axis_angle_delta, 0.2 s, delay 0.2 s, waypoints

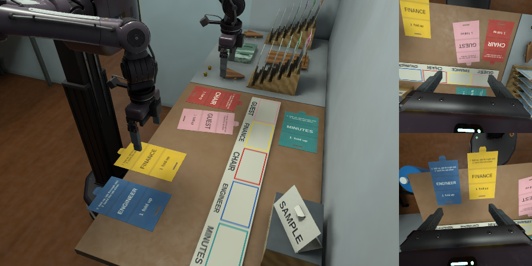R 382 -357 224, -1 1 -100, 0 100 1, 110. L 519 4 277, -1 1 -100, 0 100 1, 110. Base. Camera 724 -911 783, -24 71 -66, 95 32 0

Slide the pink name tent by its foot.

right position: -1.0 1.1 0.8; rotation: -0.61 -0.79 0.07 0.7
left position: -1.0 1.2 0.6; rotation: -0.67 -0.74 -0.01 0.7
base: 0.1 -0.1 -0.3
